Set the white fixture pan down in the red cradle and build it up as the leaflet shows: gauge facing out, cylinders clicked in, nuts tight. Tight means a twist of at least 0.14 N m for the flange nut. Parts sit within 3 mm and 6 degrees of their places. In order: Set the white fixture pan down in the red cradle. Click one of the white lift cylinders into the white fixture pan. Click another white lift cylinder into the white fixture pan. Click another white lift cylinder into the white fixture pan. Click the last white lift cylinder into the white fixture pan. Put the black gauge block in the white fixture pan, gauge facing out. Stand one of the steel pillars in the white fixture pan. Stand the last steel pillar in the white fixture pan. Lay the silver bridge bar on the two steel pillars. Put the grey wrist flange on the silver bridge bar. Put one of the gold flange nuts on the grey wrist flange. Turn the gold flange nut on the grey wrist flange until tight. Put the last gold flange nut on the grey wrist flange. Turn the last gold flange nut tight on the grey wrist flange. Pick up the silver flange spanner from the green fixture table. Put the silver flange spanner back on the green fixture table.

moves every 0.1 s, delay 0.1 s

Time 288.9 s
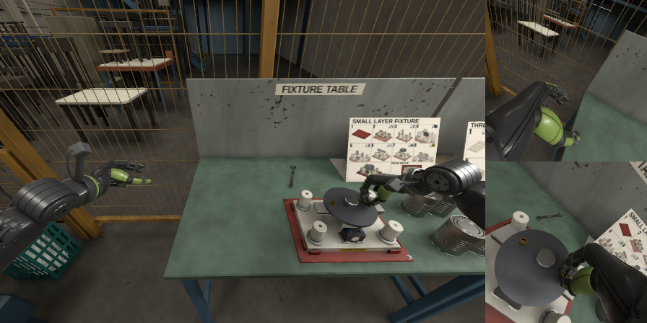C536 R600610347500600500493501600004t515540624i524558625m506560625r490541558l479540553e628576253 L422586354561557555567500426063t515492624i524414626m506414625r490460566l479461559e373589249

R499498501501552501500r499501499l500501499
R500498501501544500500
R500498501500523500500
R501498501500507500500r500501499l500501499
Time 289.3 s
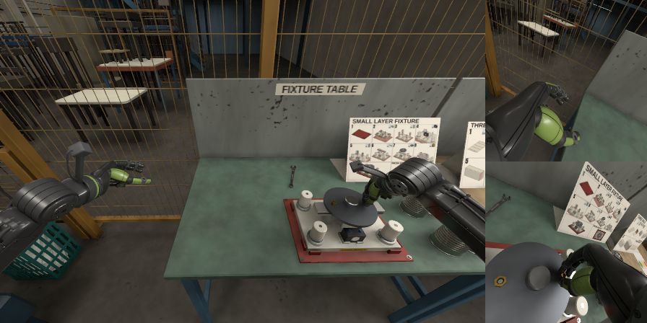C536 R600610347500600501555499584004t515539624i523557625m506559625r490542557l478541552e623583261 L422586354561557555567500426063t515492624i524414626m506414625r490460566l479461559e373589248

hold
hold
R501498500500522500500t501509497i499497499m500496498
R501498501500538500500t500501500i500499500m500499500
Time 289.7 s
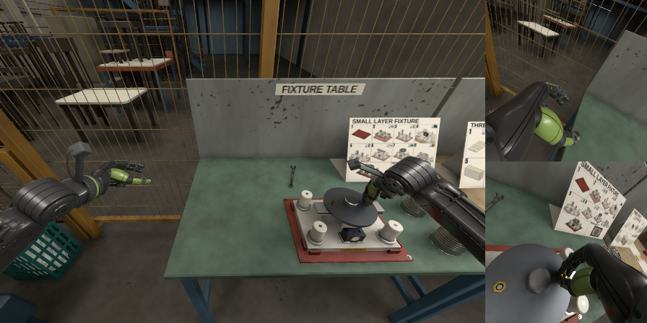C536 R600610348500600501561499579004t515539624i523557625m506559625r490543556l478542551e622584263 L422586354561557555567500426063t515492624i524414626m506414625r490460566l479461559e373589249

R501498501499508500500t500498500i500502500m500502500
R501499499499468500500t500497500i500504500m500504500
R502500496500448500500t501493499i500508500m500507500r500499502l500499502
R502499496500445500500t500492499i500505500r500499504l500499503
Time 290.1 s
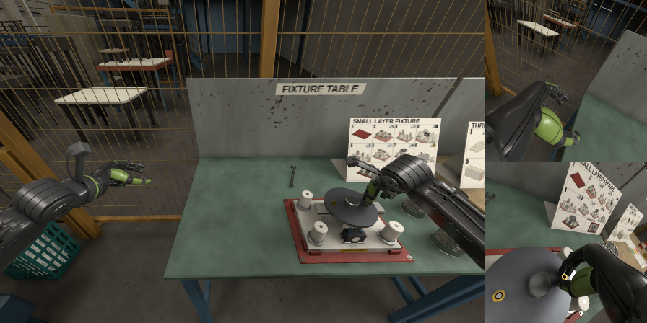C537 R600610347500600500555500583012t515535625i523560625m506562625r490542556l478542551e621586264 L422586353561557555567500426063t515492624i524414626m506414625r490460566l479461559e373589248

R501498497500447500500t500494499i500503500m500501500l501497504e517473473
R500498499500452500500t500501500m500499500r500499506l501498505
R501498500501454500500t500505500i500496500m500495500r500499507l501499506
R501498500501455501500m500495500r500499505
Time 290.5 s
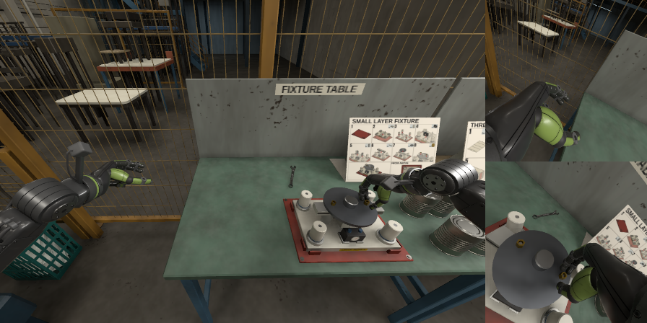C536 R600610347501600499482501598020t515530624i523564625m506565625r490541562l479539557e628576253 L422586354561557555567500426063t515492624i524414626m506414625r490460566l479461559e373589248

R502499499500455501500t500504500i500496500m500495500
R502499499500452500500t500503500i500496500m500495500
R501499499500449500500t500503500i500501500m500499500
R500499499500446500500t500503501
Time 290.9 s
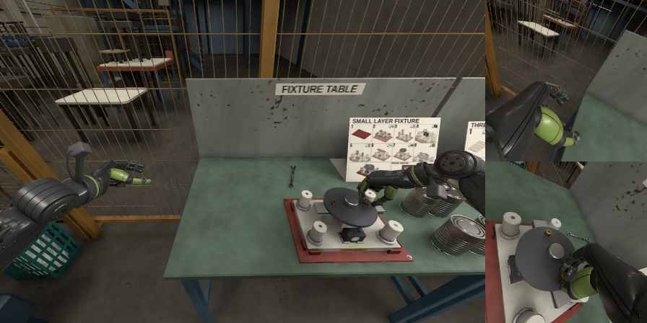C536 R601610347500600500422500563011t515535624i524561626m506560626r490540566l479539560e625579260 L422586354561557555567500426063t515492624i524414626m506414625r490460566l479461559e373589248

R500499499500453500500t500503501m500501500
R500499498500491500500t500504500
R500499497500532499500t500506499
R500498496500551499500t501508497i500497499m500496498r500500499l500500499
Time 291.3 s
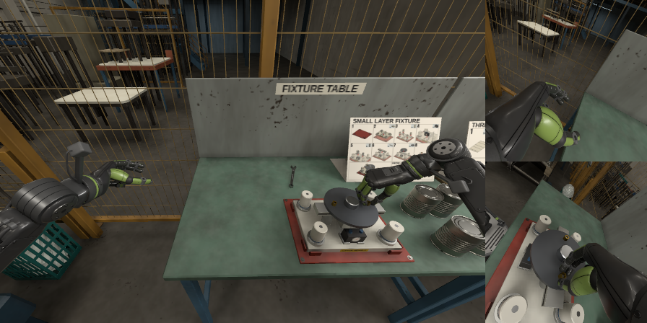C537 R601610347500600500406500533009t515537625i524562625m506561626r490540566l479539560e618580273 L422586353561557555567500426063t515492624i524414626m506414625r490460566l479461559e373589247

R499498497501553500500t502514495i499493498m500492497r500500497l500500497e521489456
R498498499501550501500t503519492i498489496m500488494l501500497
R497498500501546501500t503517493r500500497
R497498501501545500500m499489495r500500497l501501497e503500489
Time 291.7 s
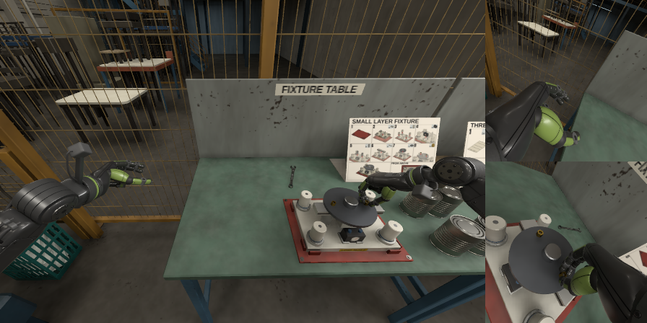C536 R601611347500600499454501589005t515541624i524561625m507560625r490540563l479539557e626577256 L422586354561557555567500426063t515492624i524414626m506414625r490460566l479461559e373589248

R497498500501547500500e495518500
R498498501501550500500m499491496r500500497l500500498
R499498501501553500500r500501497l500500498
R499498502501555500500t501512496i499494499m500495498r500500499
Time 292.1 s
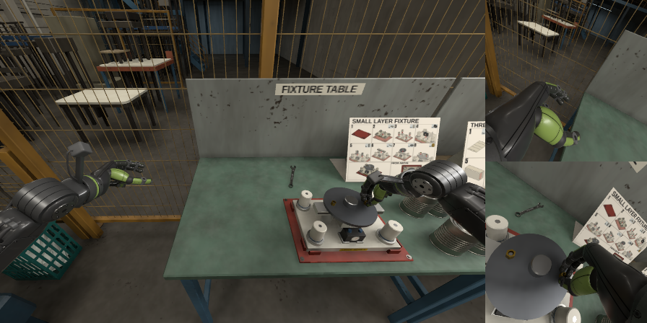C536 R600610347500600500525500597004t516540624i523560624m506558625r490540560l479540554e626581255 L422586354561557555567500426063t515492624i524414626m506414625r490460566l479461559e373590249

R500498502500555500500t499503499i500499500m500499500r500500501l500500501e473520543
R500497502500542500500t499499500i500502500m500503500
R500498501500500499500t499497500i500504500m500505500
R501499498499462499500t500494499i500507500m500507500r500500501
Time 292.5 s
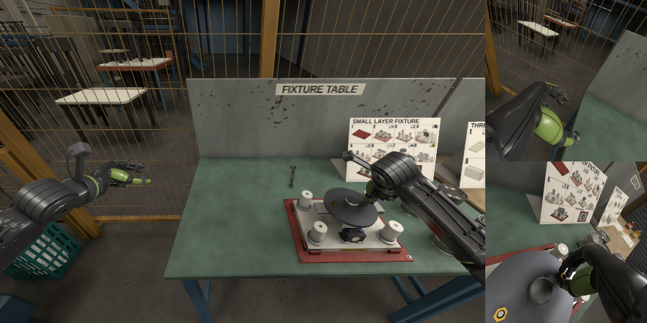C536 R600610348499600501578500563009t514536625i524560625m505560625r490540560l479540555e617589269 L422586354561557555567500426063t515492624i524414626m506414625r490460566l479461559e373589248

R502499496499447500500t501493499i500504500m501506500r500500502l500500502
R502499497500446500500t500493499i500501500m501502500r500501503l500499504
R501499498501448500500t500497500r500501503e517473474
R500498499501452500500t500503501i500499501m500497501r500500504l501500503
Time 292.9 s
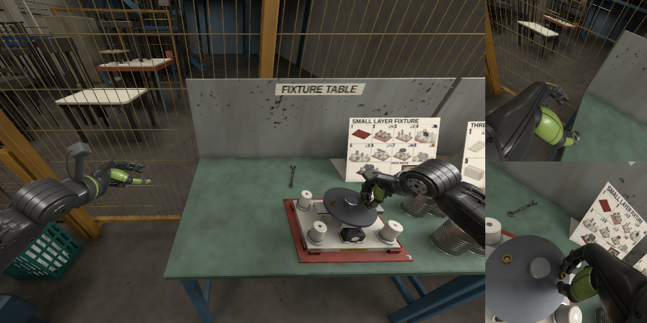C536 R600610347501600499514500599022t515529624i524565625m506565625r490541563l478539558e625581257 L422586354561557555567500426063t515492624i524414626m506414625r490460566l479461559e373589248

R501498500500454501500i500497501m500496501
R502498499500454501500t500504500i500496500m500495500
R502499499501453501500t500505500i500494500m500494500
R501499499501450500500t500505500i500494500m500499500
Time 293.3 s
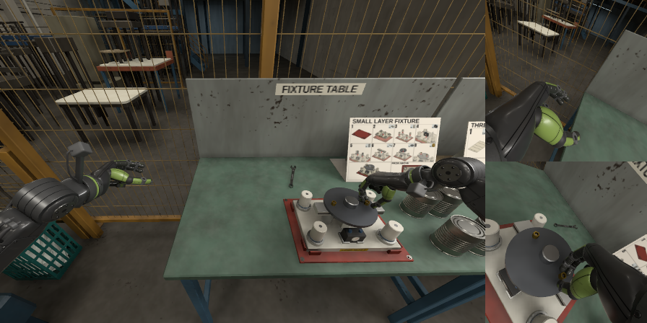C536 R601610347500600500447500585014t515533624i524562626m506562626r490540566l479539560e627577255 L422586354561557555567500426063t515492624i524414626m506414625r490460566l479461559e373589248

R500499499500447500500t500504500i500497500
R500499499500446499500t500505500i500500499m500500499
R500499499500462499500t500505500
R500499498500505500500t500502499i500497499m500498499
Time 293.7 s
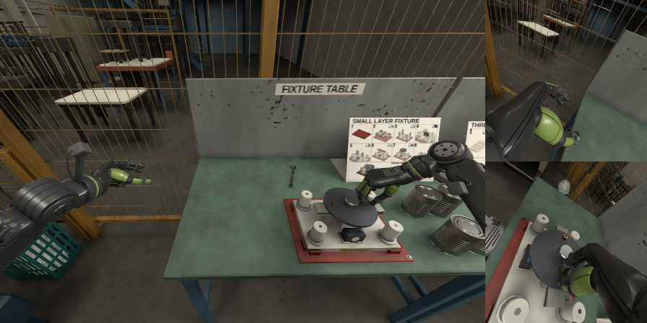C537 R601610347500600501403499524009t515537625i524560625m506561626r490540566l479539560e619581272 L422586354561557555567500426063t515492624i524414626m506414625r490460566l479461559e373589248

R500499497500540500500t501509497i499493499m500494498r500500499l500500499
R500498497500553500500t502516494i498490498m499492497r500500497l500500497
R499498498501553500500t503519492i497489496m499489495
R498498499501549500500r500500497l501500497
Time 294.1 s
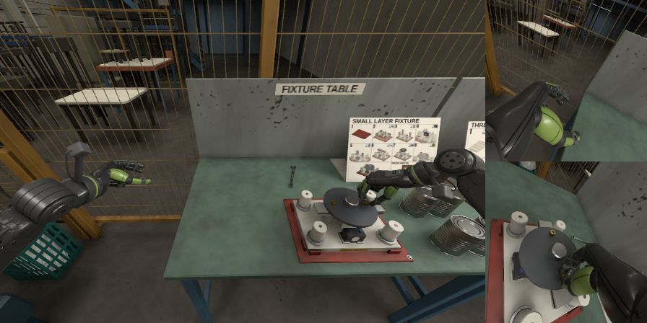C536 R601610347500600500430500571004t515540624i524558626m506560626r491540564l479539558e623581262 L422586353561557555567500426063t515492624i524414626m506414625r490460566l479461559e373589248

R498498500501546500500t503518493i498489496m500488495r500500497l501500498
R498498501501547500500l500500498
R499497501501546500500m500490496r499500497l500500498
R499498500501547501500t502519492i498491497l500500498
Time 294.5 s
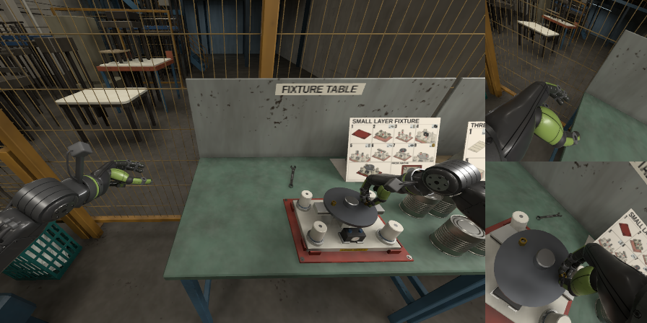C536 R600610347501600500493500600003t515539624i524556625m506558625r491540561l479540555e628576253 L422586354561557555567500426063t515492624i524414626m506414625r490460566l479461559e373589248

R499498501501551501500r500501497l500501498
R499498501501545500500
R500497501500524500500
Rr499501498l500501498
